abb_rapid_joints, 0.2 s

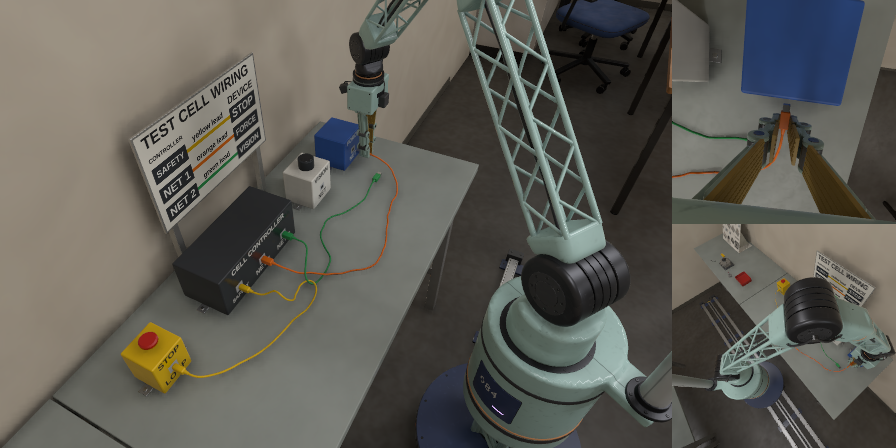R joints 95 38 102 0 40 -35, -32 -773 70, 0 0 -100, -86 -50 0, 15. Torso joints 5. Base. Camera 704 252 977, -37 -61 -70, -85 53 -2
MoveAbsJ [94.5,38.0,101.6,-0.2,40.2,-34.7], vmax, fine, tool0;
g_MoveTo 14.6;
Set_torso [5.4];
Set_base [0.0,0.0,0.0];

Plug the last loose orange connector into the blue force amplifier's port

MoveAbsJ [94.4,38.3,101.2,-0.2,40.4,-34.5], vmax, fine, tool0;
g_MoveTo 0.0;
